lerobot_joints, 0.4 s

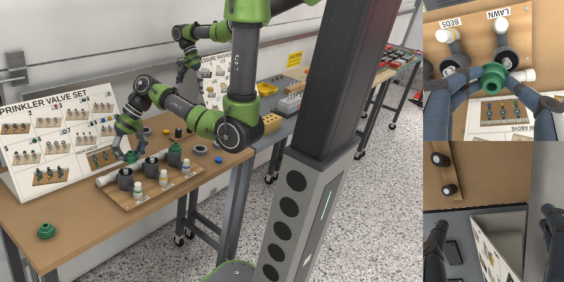R joints 0 49 27 0 -116 0, 643 -224 171, 0 0 -100, 100 0 0, 126, tips 0 -75 146, 12 74 147, -12 74 147. L joints 3 -14 110 -36 -84 -108, 388 298 131, -2 -3 -100, 26 97 -4, 28, tips 0 23 145, 12 -22 146, -12 -23 146. Torso joints 840. Camera -433 893 792, 55 -67 -50, -73 -67 11
{"right_j1.pos": 0.3, "right_j2.pos": 49.2, "right_j3.pos": 26.8, "right_j4.pos": -0.2, "right_j5.pos": -115.9, "right_j6.pos": -0.3, "right_grip.pos": 100, "right_thumb_x.pos": 0.0, "right_thumb_y.pos": -74.8, "right_thumb_z.pos": 145.6, "right_index_x.pos": 11.5, "right_index_y.pos": 73.6, "right_index_z.pos": 146.7, "right_middle_x.pos": -11.5, "right_middle_y.pos": 73.6, "right_middle_z.pos": 146.7, "left_j1.pos": 3.2, "left_j2.pos": -13.8, "left_j3.pos": 109.9, "left_j4.pos": -36.1, "left_j5.pos": -84.1, "left_j6.pos": -108.3, "left_grip.pos": 22, "left_thumb_x.pos": 0.0, "left_thumb_y.pos": 22.6, "left_thumb_z.pos": 144.9, "left_index_x.pos": 11.5, "left_index_y.pos": -21.7, "left_index_z.pos": 146.1, "left_middle_x.pos": -11.5, "left_middle_y.pos": -22.7, "left_middle_z.pos": 146.4, "t1.pos": 840.2}

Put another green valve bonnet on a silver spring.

{"right_j1.pos": 0.3, "right_j2.pos": 49.2, "right_j3.pos": 26.7, "right_j4.pos": -0.2, "right_j5.pos": -115.9, "right_j6.pos": -0.3, "right_grip.pos": 100, "right_thumb_x.pos": 0.0, "right_thumb_y.pos": -74.8, "right_thumb_z.pos": 145.6, "right_index_x.pos": 11.5, "right_index_y.pos": 73.6, "right_index_z.pos": 146.8, "right_middle_x.pos": -11.5, "right_middle_y.pos": 73.6, "right_middle_z.pos": 146.8, "left_j1.pos": -9.8, "left_j2.pos": -14.3, "left_j3.pos": 110.0, "left_j4.pos": -37.5, "left_j5.pos": -91.6, "left_j6.pos": -97.8, "left_grip.pos": 10, "left_thumb_x.pos": 0.0, "left_thumb_y.pos": 13.5, "left_thumb_z.pos": 142.6, "left_index_x.pos": 11.5, "left_index_y.pos": -16.0, "left_index_z.pos": 144.5, "left_middle_x.pos": -11.5, "left_middle_y.pos": -13.8, "left_middle_z.pos": 143.9, "t1.pos": 840.2}
